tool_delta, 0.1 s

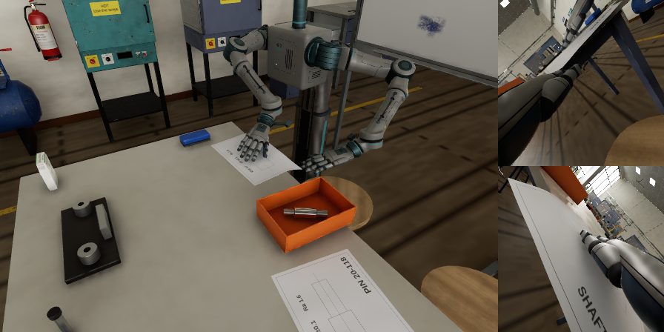R 14 650 944, -27 93 -25, -28 -32 -90, 27, tips 56 103 75, 27 141 91, 5 150 97, -17 142 93, -40 120 81. L 267 701 905, -34 94 -9, 91 35 21, 26, tips 56 -104 74, 26 -140 92, 5 -149 97, -18 -142 92, -39 -120 81. Camera 1492, -1 59 81, 100 2 0

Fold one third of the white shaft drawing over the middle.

R501498504500500500499t500500500i500500500m500500500r500500500 L500500500500500500499t500501501i500500500m500500500r500500500l500501500
